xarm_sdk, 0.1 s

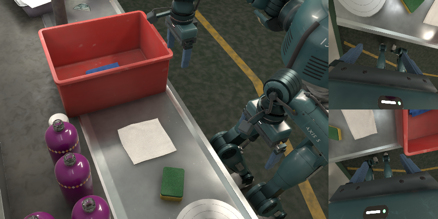R 457 -167 258, 0 0 -100, 0 -100 0, 90. L 407 194 223, 0 0 -100, 0 -100 0, 110. Camera 861 534 898, -32 -59 -74, -91 41 6
right.set_servo_cartesian([457.1, -166.5, 258.2, 180.0, 0.1, 0.0])
right.set_gripper_position(692)
left.set_servo_cartesian([407.2, 193.8, 222.5, -180.0, 0.0, 0.0])
left.set_gripper_position(850)

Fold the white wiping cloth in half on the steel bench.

right.set_servo_cartesian([485.1, -161.6, 225.2, 180.0, 0.0, -0.1])
right.set_gripper_position(383)
left.set_servo_cartesian([407.3, 193.8, 222.7, -180.0, 0.0, 0.0])
